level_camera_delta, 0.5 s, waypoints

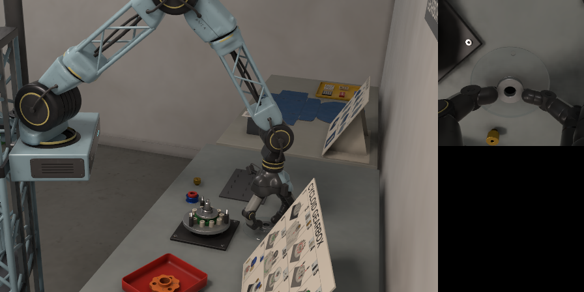R 177 773 1333, 0 100 0, 83 0 56, 34, tips 0 -31 158, 30 118 163, 0 26 160, -30 114 166. Camera 792, 2 37 93, 100 -5 0

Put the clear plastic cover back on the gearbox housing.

R500492500500500500485t500509496i500485510m500486493r500490506
